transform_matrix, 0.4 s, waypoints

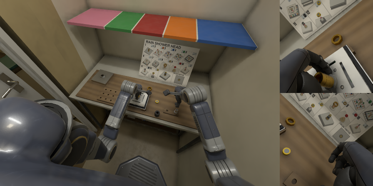R 521 -29 143, 0 -1 -100, 97 25 0, 32, tips 16 14 108, 16 79 109, 6 44 74, -10 40 66, -21 39 60. L 515 217 61, -3 0 -100, -99 -12 3, 27, tips 16 -25 124, 24 -67 125, 7 -67 125, -10 -43 56, -22 -42 51. Camera 102 29 689, 56 24 -79, 39 -92 0
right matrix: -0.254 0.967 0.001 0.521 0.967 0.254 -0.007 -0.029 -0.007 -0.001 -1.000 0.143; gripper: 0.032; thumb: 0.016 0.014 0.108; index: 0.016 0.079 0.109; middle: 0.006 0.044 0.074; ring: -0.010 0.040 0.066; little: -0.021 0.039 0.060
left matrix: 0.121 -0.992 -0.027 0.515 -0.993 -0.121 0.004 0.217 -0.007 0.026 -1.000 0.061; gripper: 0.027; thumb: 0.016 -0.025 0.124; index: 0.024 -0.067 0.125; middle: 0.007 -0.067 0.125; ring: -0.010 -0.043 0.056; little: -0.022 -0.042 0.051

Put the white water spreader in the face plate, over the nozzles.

right thumb: 0.015 0.014 0.108; index: 0.016 0.080 0.109; middle: 0.006 0.043 0.074; ring: -0.010 0.040 0.065
left matrix: 0.121 -0.992 -0.027 0.515 -0.993 -0.121 0.004 0.218 -0.008 0.026 -1.000 0.056; gripper: 0.012; thumb: 0.017 -0.036 0.121; index: 0.022 -0.062 0.123; middle: 0.006 -0.061 0.123; little: -0.021 -0.042 0.051
